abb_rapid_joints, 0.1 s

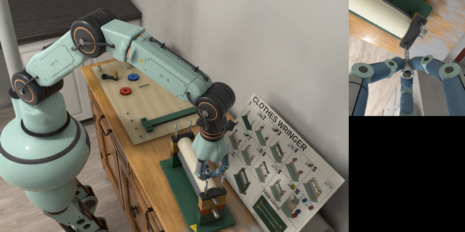R joints 58 40 67 3 71 37, 332 -515 253, 0 0 -100, -10 -99 0, 10, tips 0 -13 146, 12 7 146, -11 6 146. Torso joints 322. Base. Camera -50 -1070 1061, 33 67 -67, 90 -44 1
MoveAbsJ [57.7,39.5,67.3,3.3,71.2,37.3], vmax, fine, tool0;
g_MoveTo 10.1;
Set_thumb [0.0,-13.0,146.0];
Set_index [11.9,6.7,145.9];
Set_middle [-11.0,6.0,145.8];
Set_torso [321.6];
Set_base [0.0,0.0,0.0];

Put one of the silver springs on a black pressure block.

MoveAbsJ [57.8,40.1,67.0,3.6,71.4,37.1], vmax, fine, tool0;
g_MoveTo 0.0;
Set_thumb [0.0,-3.3,141.2];
Set_index [-1.0,0.3,138.9];
Set_middle [1.6,-0.9,139.0];
Set_base [0.0,-0.1,0.0];
